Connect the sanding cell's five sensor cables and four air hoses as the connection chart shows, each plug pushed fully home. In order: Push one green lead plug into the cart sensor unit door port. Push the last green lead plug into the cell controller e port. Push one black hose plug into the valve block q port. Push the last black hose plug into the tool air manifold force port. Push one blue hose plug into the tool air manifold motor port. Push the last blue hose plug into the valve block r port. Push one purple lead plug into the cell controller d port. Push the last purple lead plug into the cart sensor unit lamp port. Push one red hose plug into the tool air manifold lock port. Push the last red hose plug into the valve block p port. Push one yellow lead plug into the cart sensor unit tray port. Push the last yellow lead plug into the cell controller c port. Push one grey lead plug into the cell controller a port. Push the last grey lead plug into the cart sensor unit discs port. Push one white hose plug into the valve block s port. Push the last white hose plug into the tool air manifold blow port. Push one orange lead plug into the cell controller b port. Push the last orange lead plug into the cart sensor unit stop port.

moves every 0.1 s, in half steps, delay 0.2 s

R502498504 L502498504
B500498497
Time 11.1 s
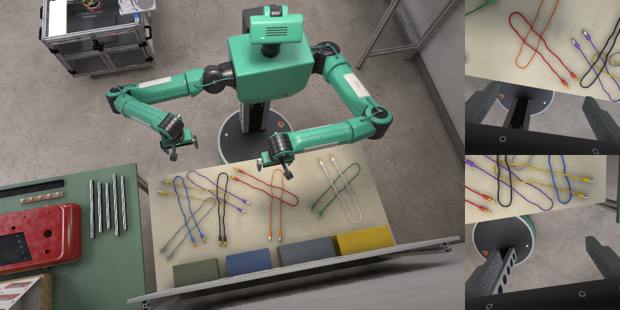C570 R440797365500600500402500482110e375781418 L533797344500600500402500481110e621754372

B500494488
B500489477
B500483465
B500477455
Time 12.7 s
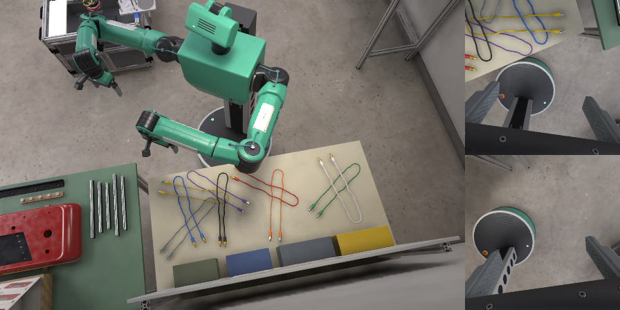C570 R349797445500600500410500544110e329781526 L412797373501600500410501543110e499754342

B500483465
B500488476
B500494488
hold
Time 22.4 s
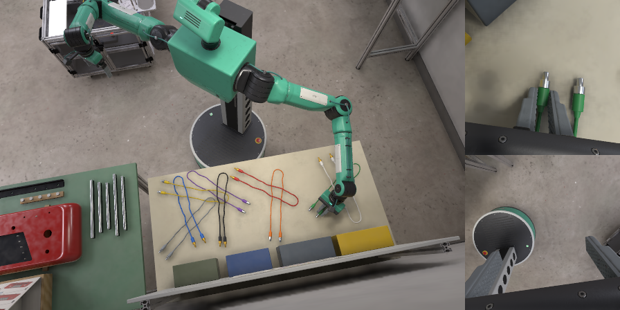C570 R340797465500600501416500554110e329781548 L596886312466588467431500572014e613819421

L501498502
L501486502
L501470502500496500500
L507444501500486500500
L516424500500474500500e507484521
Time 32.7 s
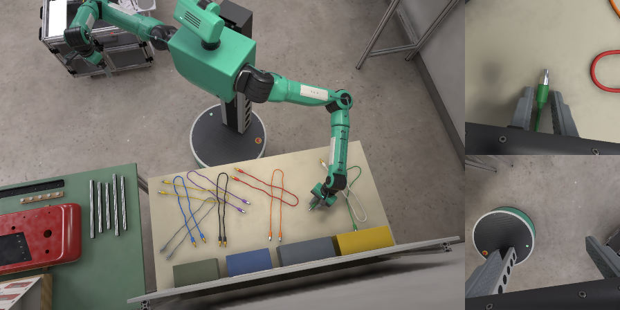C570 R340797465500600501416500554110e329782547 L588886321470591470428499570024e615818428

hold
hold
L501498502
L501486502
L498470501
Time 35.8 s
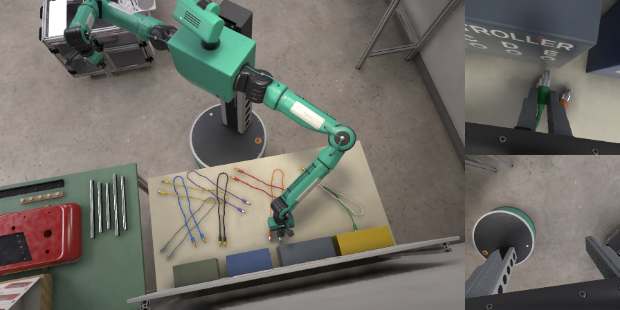C570 R340797465500600501416500554110e329781548 L545873285507591458402500483013e600783368

L504498491
L502498492
L503498489
L503498489
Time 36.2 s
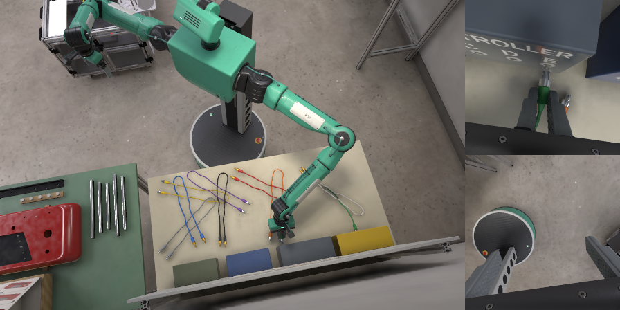C570 R340796465500600501416500554110e329781548 L546873283508590457402500483013e599783367

L502498492
L502498492
L503498489e495504496
Re499504498 L504498486e495506496
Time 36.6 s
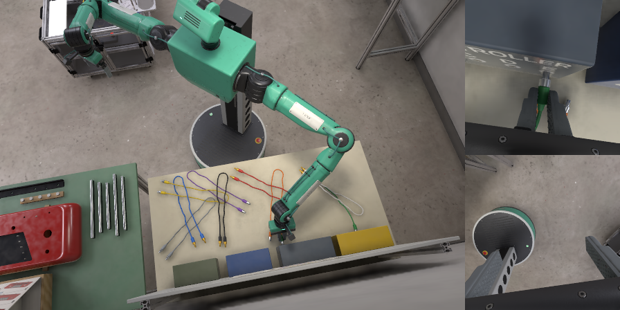C570 R340797465500600501416500554110e329781548 L546873281508590457401500483013e598783366

L505498484
L504498482
L505498479
hold
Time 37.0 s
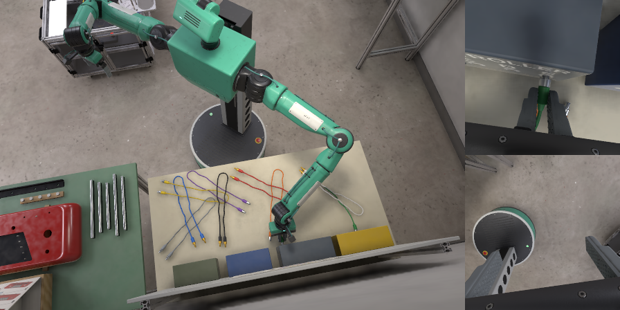C570 R340797465500600500416500554110e329781548 L546873279508590458401500483013e597783365

hold
hold
hold
L503498494
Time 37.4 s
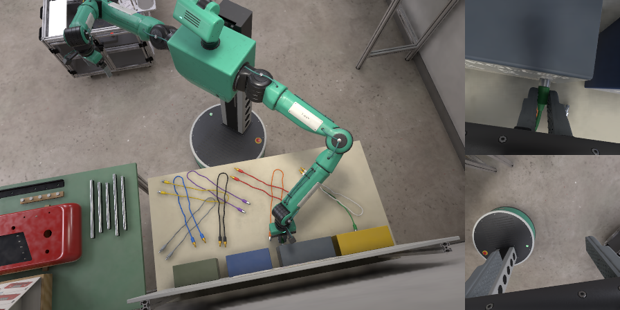C570 R340797465500600500416500554110e329781548 L547873279508591458402500483013e597783365

L502498499496500500513
hold
L500498500
hold
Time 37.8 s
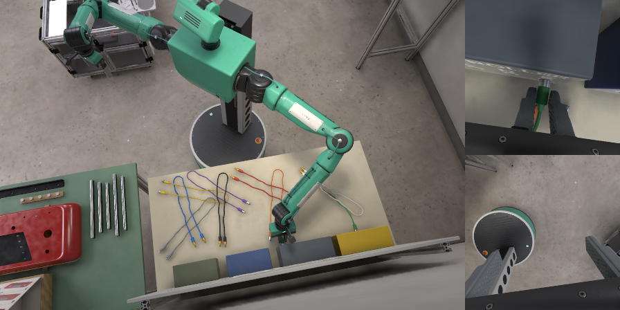C570 R340797464500600501416500554110e329781548 L547873278508590457401500483026e597783365

L500494504
L499486507
L498474513
L486460528
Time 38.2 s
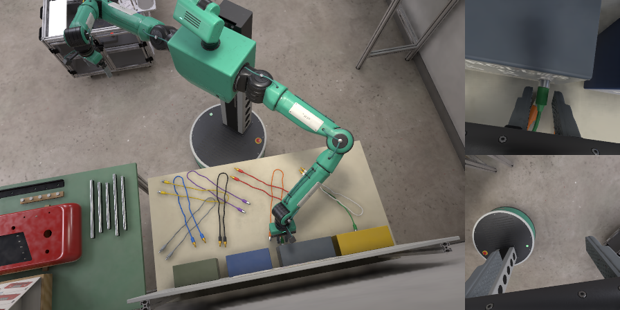C570 R340797465500600501416500554110e329781548 L546872279508590457402500483026e598784366

L466452542500500500506
L432464542500502500500
L401482536500504500512
L384494521498506501500
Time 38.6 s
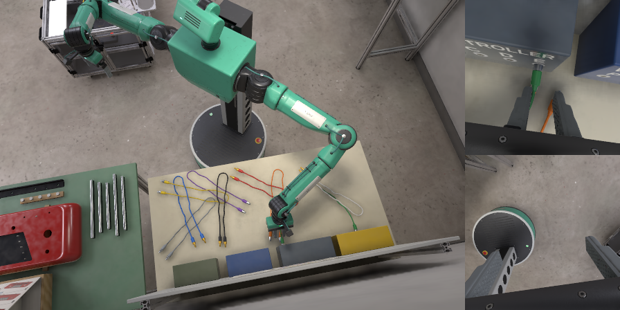C570 R340796465500600501416500554110e329781548 L538864286507590456401500483032e600784368

L377500509498506501507
L375498501500506500500e418480422
L376500500500506500506e410480424
L381506499498506501500e404486430
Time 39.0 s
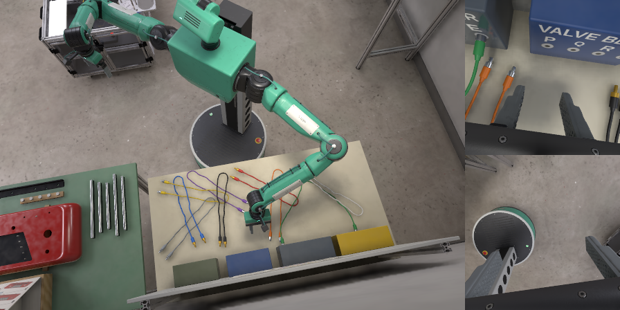C570 R340797464500600501416500554110e329781548 L512863288505589455401500488047e585780354

Re497510495 L390520499498506501503e404496439
L404534496500506500500
L425546496500504500500
L451540498499504503500
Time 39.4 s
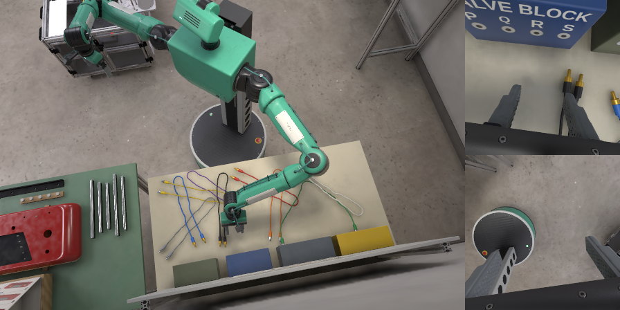C570 R340797465500600501416500554110e329781548 L487868288504589455400500492056e565779340

L472528499
L488512502
hold
L500498500500500500500
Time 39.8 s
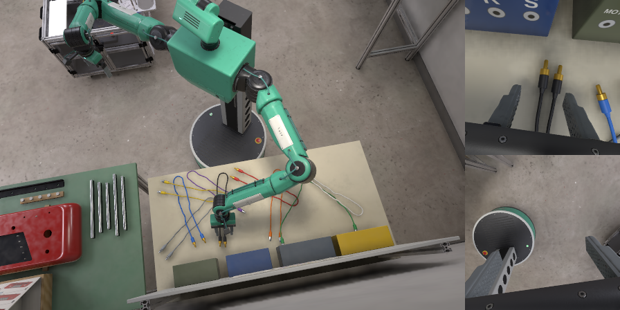C570 R340796465500600501416500554110e329781548 L479875287502589454400499493056e557782337

hold
L503500501501500502489
L505502497502500508500
L507506492506500515478
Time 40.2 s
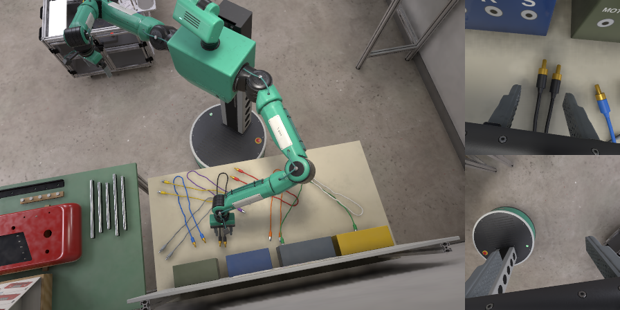C570 R340797465500600501416500554110e329781548 L479875287502589455400499493052e557782337

L509508491508500523500
L510510490510500526490
L509510488511500528500e531506515
L507510487509502529500e522504511
